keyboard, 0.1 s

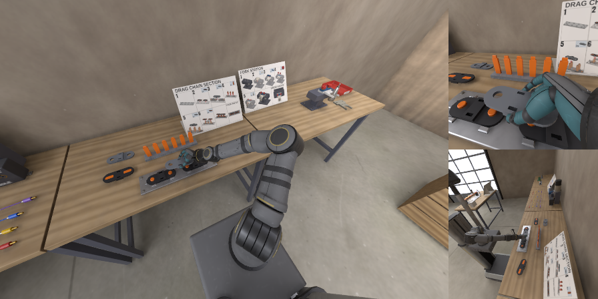R -225 621 463, -69 68 -25, -34 1 94, 35, tips 13 6 105, 13 69 105, 5 38 52. Base. Head -26 49. Camera 685, 0 75 66, 100 0 0

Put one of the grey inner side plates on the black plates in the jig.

> a2 f9 s2 q1 x15
